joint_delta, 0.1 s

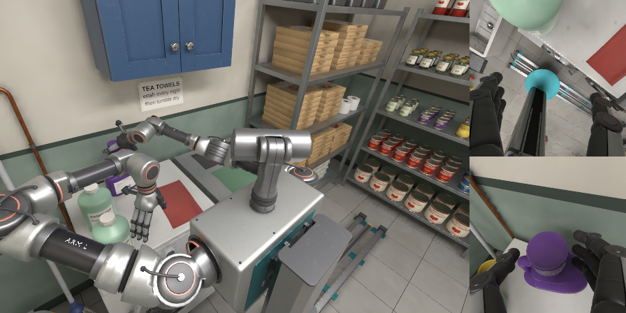R joints 82 -7 -51 33 -140 48 -77, 875 89 271, 77 32 -55, 38 -93 0, 80, tips 0 -53 145, 23 46 147, 0 45 147, -23 45 147. L joints 117 42 -108 122 -72 81 13, 386 162 233, 0 0 -100, 46 -89 0, 126, tips 0 76 145, 23 -74 147, 0 -74 147, -23 -74 147. Torso joints 716. Base. Camera -199 397 932, 56 -61 -56, -69 -71 8

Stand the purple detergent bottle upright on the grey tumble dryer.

R502496501490500495496491t500505500i500495500m500495500r500495500 L500501500500500500499500 B500500500
